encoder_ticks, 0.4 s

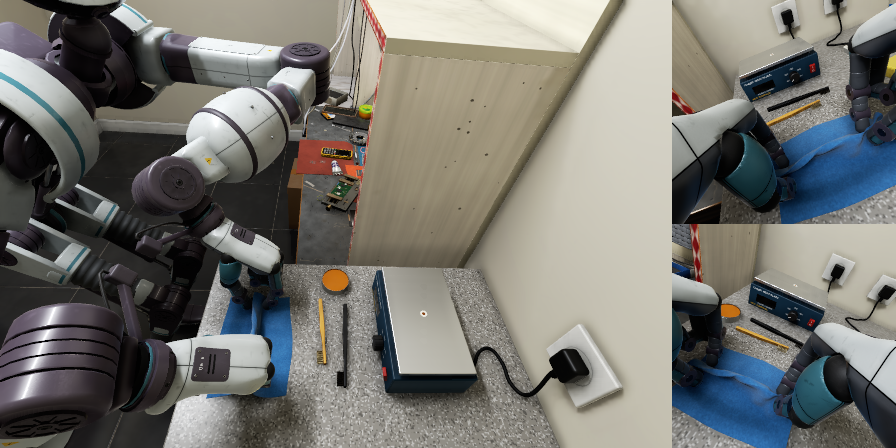R joints 19 50 44 131 74 -92 16, 495 -476 150, -1 22 -97, 100 4 0, 0, tips 21 47 153, 25 68 154, 9 55 81. L joints 126 -7 -94 113 53 -97 126, 492 -345 130, 2 -22 -98, -100 -5 -1, 5, tips 22 -40 152, 24 -76 154, 9 -55 83. Torso joints 321. Camera 590 -658 647, 7 71 -70, 100 -3 8
2269,2618,2547,3538,2896,996,2234,0,21,47,153,25,68,154,9,55,81,3483,1966,975,3333,2647,948,3486,5,22,-40,152,24,-76,154,9,-55,83,321

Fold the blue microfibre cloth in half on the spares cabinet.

2270,2618,2546,3538,2895,996,2234,0,21,51,152,25,66,154,9,55,81,3483,1969,974,3331,2646,951,3482,43,22,-10,154,22,-106,156,9,-56,90,321
